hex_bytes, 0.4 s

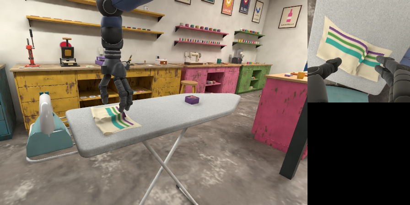R -152 216 627, 0 100 1, 79 1 -62, 96, tips 0 -60 176, 15 59 178, -15 59 178. Camera 1167, 2 31 95, 100 -5 0

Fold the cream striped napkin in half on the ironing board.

85B8328B97FB802B905D7800800800800800800800800800
